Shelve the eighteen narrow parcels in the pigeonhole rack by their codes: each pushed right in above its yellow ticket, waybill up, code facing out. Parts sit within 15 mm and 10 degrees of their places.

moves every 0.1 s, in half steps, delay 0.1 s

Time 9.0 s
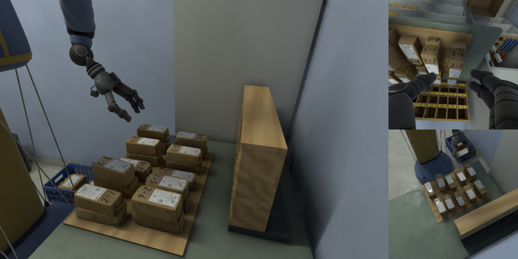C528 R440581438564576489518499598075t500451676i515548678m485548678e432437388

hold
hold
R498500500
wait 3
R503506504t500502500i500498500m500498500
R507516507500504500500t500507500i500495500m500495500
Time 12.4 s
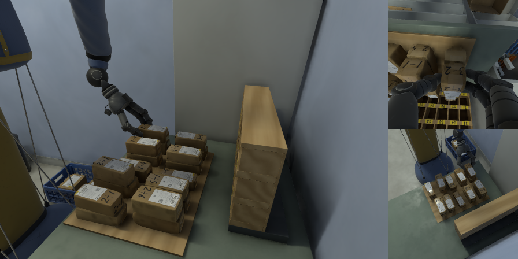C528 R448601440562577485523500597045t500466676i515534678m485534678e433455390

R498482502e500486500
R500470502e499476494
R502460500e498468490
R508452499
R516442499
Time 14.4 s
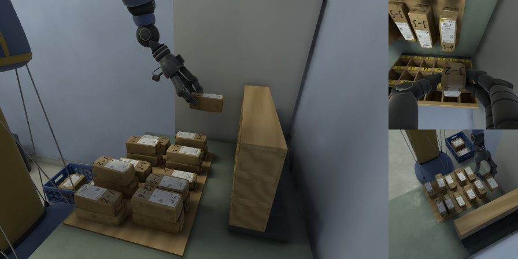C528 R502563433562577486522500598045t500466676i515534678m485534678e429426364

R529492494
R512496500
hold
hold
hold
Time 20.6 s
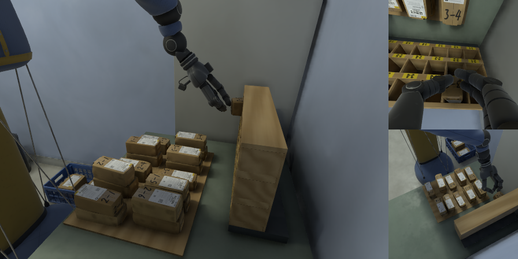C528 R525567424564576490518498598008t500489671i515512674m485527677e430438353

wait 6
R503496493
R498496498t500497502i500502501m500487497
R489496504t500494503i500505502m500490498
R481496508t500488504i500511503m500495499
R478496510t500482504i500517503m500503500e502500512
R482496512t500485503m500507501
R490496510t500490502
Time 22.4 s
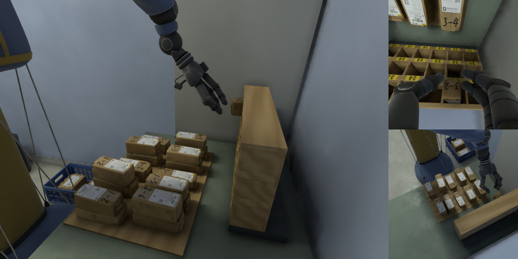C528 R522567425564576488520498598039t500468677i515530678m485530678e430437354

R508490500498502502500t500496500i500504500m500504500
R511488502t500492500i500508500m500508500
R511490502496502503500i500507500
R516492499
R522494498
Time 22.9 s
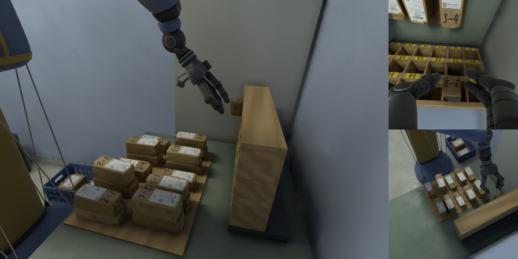C528 R524565425563577487521499598057t500459677i515539678m485539678e430436356

R528498495i500501500
R535498493e504512509
R533498500e505512513
R526496507i500499500m500499500e503512516
R513496514
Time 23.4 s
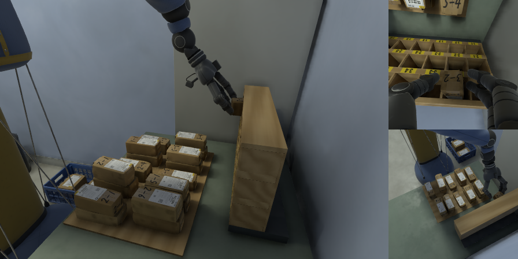C528 R532565423563577486522500598061t500458677i515541678m485541678e431438358

R505494517t500501500
R501494516
R498498511
R497498505
R492498501
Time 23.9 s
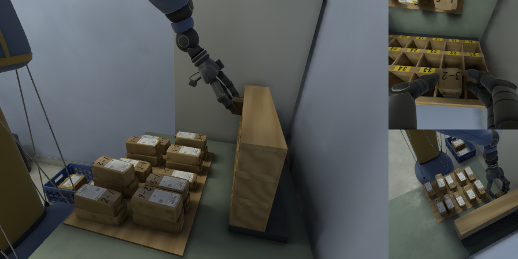C528 R534565426563577486522500598060t500458677i515540678m485540678e431439361

R482498499
R472498501
R462500505
R461500509e500498500
R465500511e500498502
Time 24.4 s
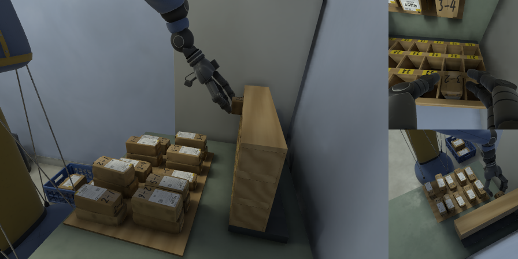C528 R529565426563577486521500598060t500458677i515540678m485540678e431438359

R475500509e500502502
R485502505e502508500
Re502506502
hold
R498498502
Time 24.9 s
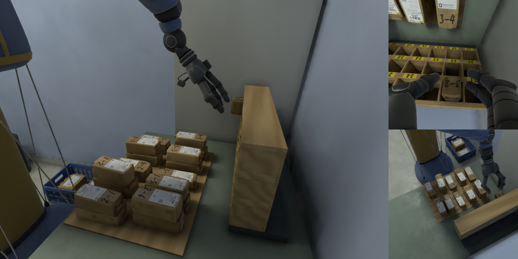C528 R524566428563576486521500598060t500458677i515540678m485540678e431437359

R496496503
R488494500496494501500
R477496498490488502500
R463494497482480503500
R455494496476474504500e496492491
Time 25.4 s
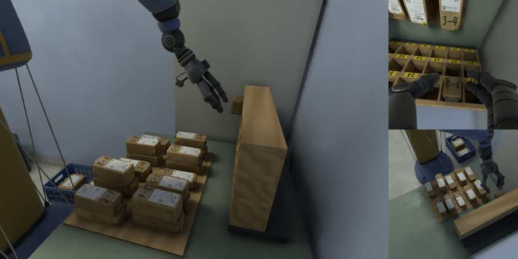C528 R522566427563577486517503598060t500458677i515540678m485540678e430435358

R450494495475470507500e496502478
R450496493475470507500e495496483
R456496494474470505500
R462498495474472505500
R471502495475472507500e499508486
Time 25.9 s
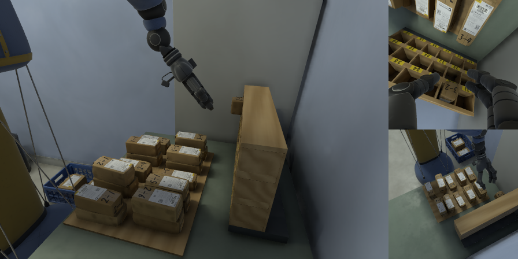C528 R510565425563576486491525597060t500458677i515540678m485540678e429431355

R480504493475470507500e502520477
R484508491475470507500
R486506490477470506500
R484506493477472506500e499514484
R484504493474472505500e500522478
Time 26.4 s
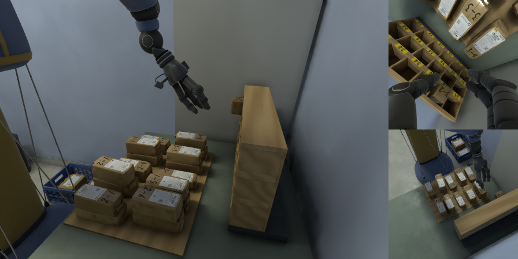C528 R505567422563577486465543583060t500458677i515540678m485540678e428430354

R482506493474470505500
R484506491474470505500
R484506491476472504500e499516484
R484506493477472506500e499524474
R484508489475470507500
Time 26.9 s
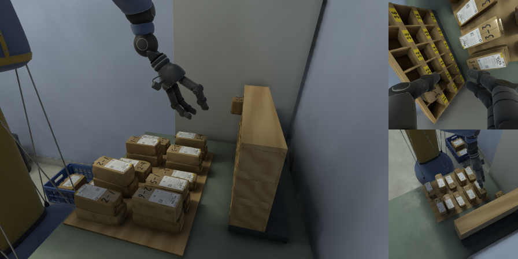C528 R501569420563576486443558559060t500458677i515540678m485540678e428432351

R484506491474470505500e499510486
R482506493474470505500e500524476
R484506493475470507500e499516482
R486504490476472504500
R484506493476472504500e500508488
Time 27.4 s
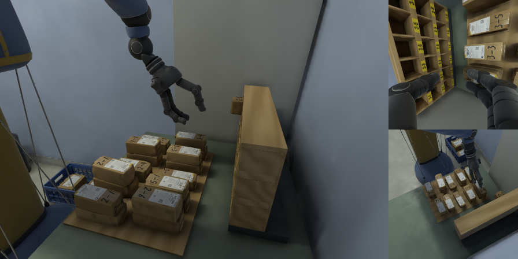C528 R497571417563577486429564531060t500458677i515540678m485540678e428435346

R484506493474470505500e500524476
R484508491475470507500e499518484
R482514493475470507500
R483512497476472504500e501512494
R482514499476472504500e503530483
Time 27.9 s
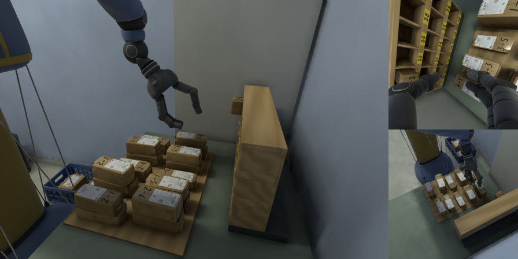C528 R493574414562577486422562493060t500458677i515540678m485540678e427436344

R481516497475470507500e502524487
R483516497475470507500e501518494
R481516497475470507500e499532482
R481514497476472504500e499526484
R481516495474472505500t500499500i500501500m500501500e502510500
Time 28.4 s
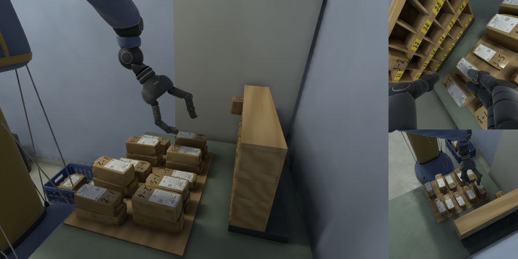C528 R489578413562577485425553459060t500458677i515540678m485540678e428441342

R483514497474470505500e502508502
R481514497475470507500e499528482
R481516497477470506500e499528482
R483514497477472506500e501514496
R483516497474472505500e500528492
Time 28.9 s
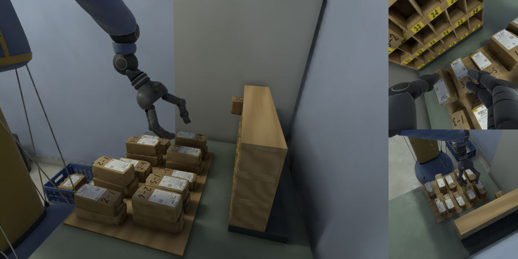C528 R485583411562577485438537431061t500457677i515541678m485541678e428445340

R482514499474470505500e499534484
R481516497475470507500
R483512497477470506500
R481516497477472506500e497526486
R482514499476472504500e497534482
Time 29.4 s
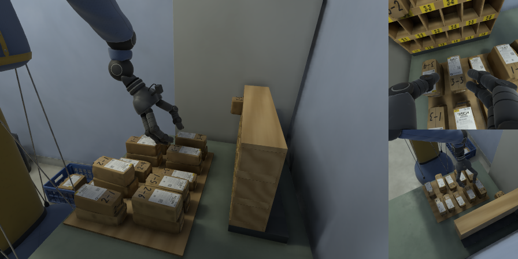C528 R481587409562577485458516410061t500457677i515541678m485541678e428448340

R484514499480476504500e498522490
R490504500484482503500
R494502501
R496498503
hold
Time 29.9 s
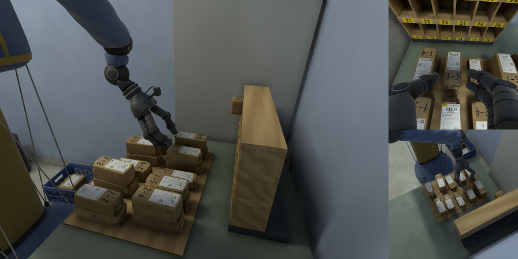C528 R478590409562577484475500403061t500457677i515541678m485541678e428452339

hold
R498510500
R496522501
R494536499e496552480
R494542499e494572467
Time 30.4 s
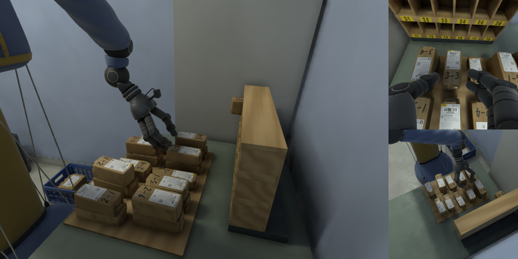C528 R478592408562577484475500403061t500457677i515541678m485541678e428454339

R498542498e495564472
R506534499
R510526500
R513520502
R510516500
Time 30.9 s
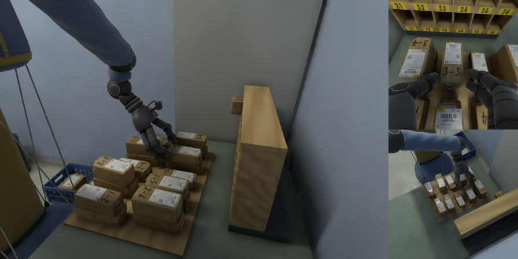C528 R479602408562577484475500403061t500457677i515541678m485541678e427466336

R506510501500498500500
hold
R500498502
hold
Rt500504500i500496500m500496500
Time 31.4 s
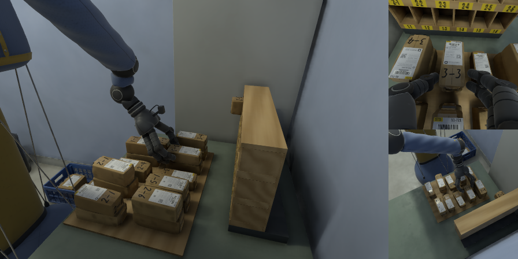C528 R481605407562577485476500403061t500457677i515541678m485541678e427468335

Rt500511500i500489500m500489500
R498498502t500505500i500497500m500496500
Rt500511498i500492499m500492499
Rt500516495i500489497m500488497
Rt500517495i500487497m500486497
Rt500518495i500485497m500485496
hold
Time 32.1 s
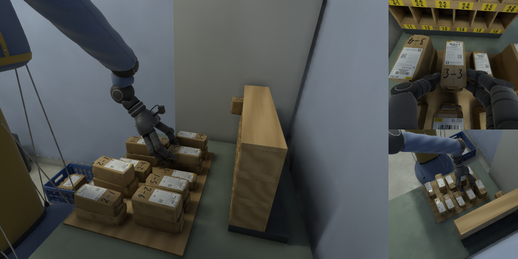C528 R481605407562577485476500403048t500464676i515535678m485535678e427468335

Ri500486497
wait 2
R498490502
R496478501
R498462498
R500450498
R506438501
R517430503500498500500
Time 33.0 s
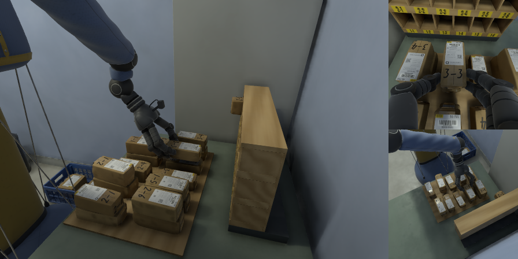C528 R481599407562577485476500403048t500464676i515535678m485535678e427463334

R529426505500494500500
R542420506500492500500
R547416512498492500500
R549414513500492500500e490442490
R551420511500492500500
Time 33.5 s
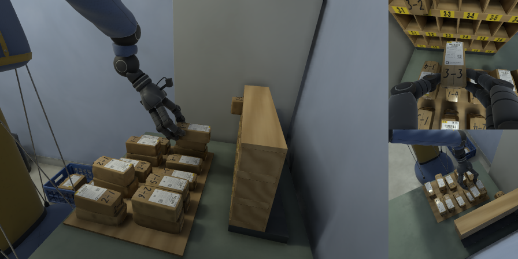C528 R490580408563577488481500402048t500464676i515535678m485535678e425450330

R552428507500494500500
R553446502500496498500
R551464499500496498500
R540480497
R526488497
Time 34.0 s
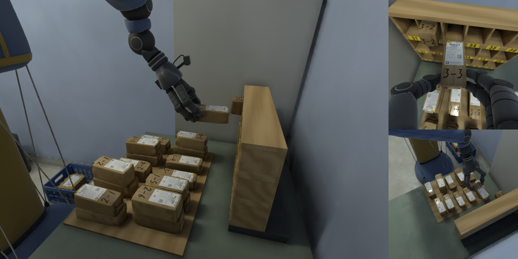C528 R503565409563577491486500401048t500464676i515535678m485535678e423440328

R512494500
hold
hold
hold
R507498503500502498500
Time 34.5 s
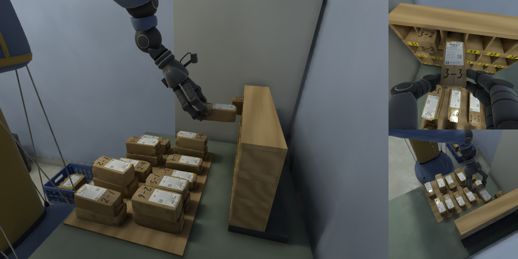C528 R507563408564577491486500401048t500464676i515535678m485535678e423439327

R519498503500504498500
R533498502
R542498498500502498500
R546498495
R544498494
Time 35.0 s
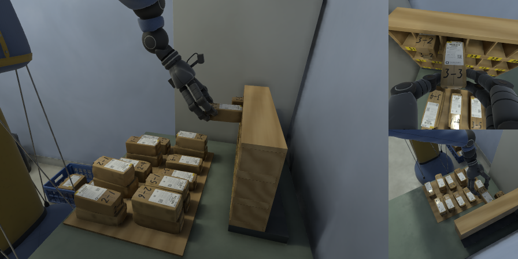C528 R514564408564576490484500401048t500464676i515535678m485535678e424441330

R544498496e506508511
R542500496
R536500497
R528504499
R520500498
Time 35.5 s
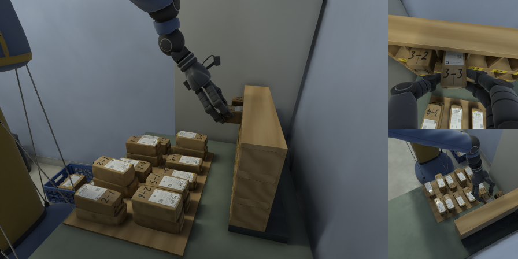C528 R525565406564576490484500401048t500464676i515535678m485535678e425443332

R514500499
hold
hold
R496498503
hold
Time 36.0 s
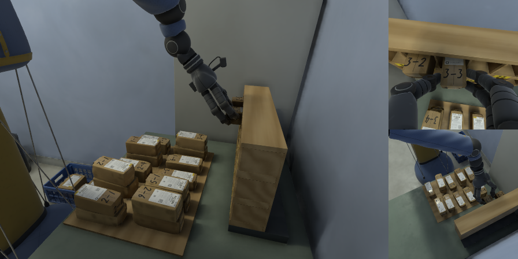C528 R529565406564576490484500401048t500464676i515535678m485535678e425444333

R498498502t500513497i500489498m500489498
Rt500504499i500496499m500496499
Rt500499500i500501500m500501500
Rt500498500i500502500m500502500
Rt500498500i500503500m500503500
hold
R496498503
R487498505t500499500
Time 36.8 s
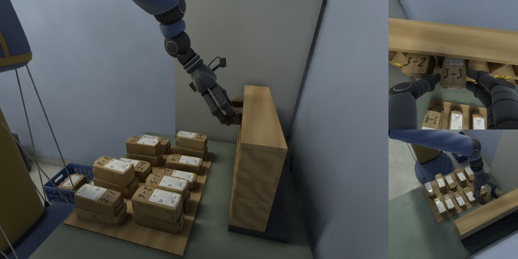C528 R529565405565576490484500401054t500461676i515538678m485538678e425444333

R474496505
R461496507t500499500
R450496507
R453498509
R465496509t500504500i500496500m500496500
